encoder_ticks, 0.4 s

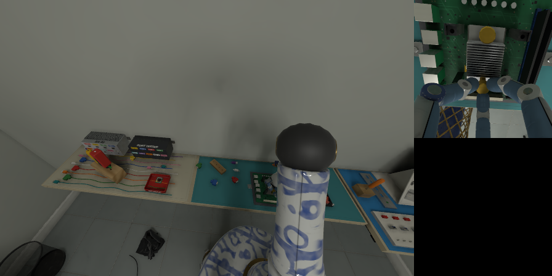R joints -32 34 -37 122 35 36 67, 445 3 56, 0 0 -100, -12 -99 0, 12, tips 0 -15 146, 12 7 146, -12 7 145. Torso joints 579. Base. Head 25 45. Camera 14 186 754, 64 30 -71, 42 -91 0
1686,2429,1622,3430,2446,2460,2807,12,0,-15,146,12,7,146,-12,7,145,579,0,0,2048,2333,2561

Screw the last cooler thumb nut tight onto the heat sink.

1572,2494,1478,3433,2586,2520,3302,0,0,-6,141,0,1,139,-4,-2,140,579,0,0,2048,2333,2561
